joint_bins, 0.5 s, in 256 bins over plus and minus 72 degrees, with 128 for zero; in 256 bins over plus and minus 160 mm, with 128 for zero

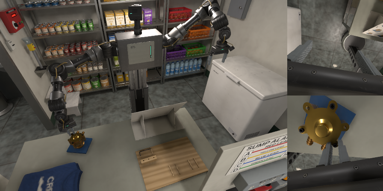R joints 77 69 -108 73 -60 4 -102, 432 -625 120, 0 0 -100, 32 -95 0, 16. L joints -6 131 4 115 -66 35 126, 371 517 482, 0 0 -100, 0 -100 0, 110. Torso joints 941. Base. Camera 1246 -256 1023, -76 18 -63, 25 97 -4

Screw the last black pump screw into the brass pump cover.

141 126 107 130 135 133 31 18 128 128 128 128 128 128 128 255 127 128 128 128
